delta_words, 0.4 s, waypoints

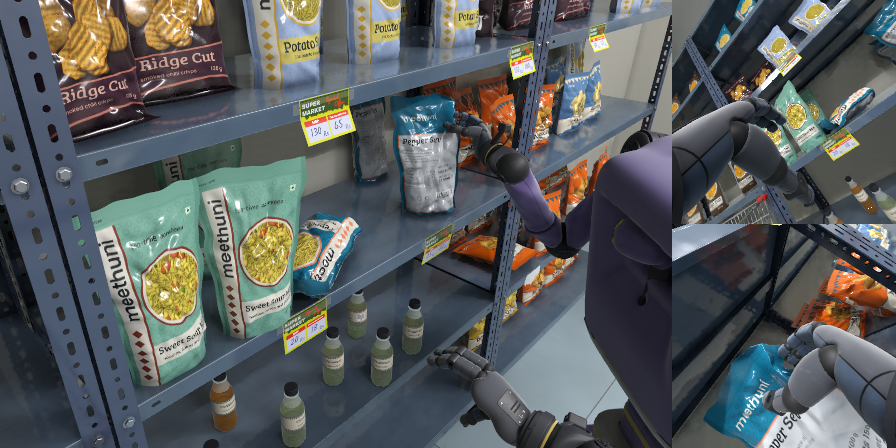R 283 391 1283, -88 -24 41, 42 0 91, 50, tips 17 7 105, 26 73 107, 7 73 107. L 166 573 577, -63 53 57, 41 85 -33, 83, tips 17 11 104, 26 -92 107, 7 -92 107. Camera 1547, 0 46 89, 100 1 0

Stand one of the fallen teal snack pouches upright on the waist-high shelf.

R left 2 away 3 open 1t500500500i500499500m500500500 L right 0 tipaway 0
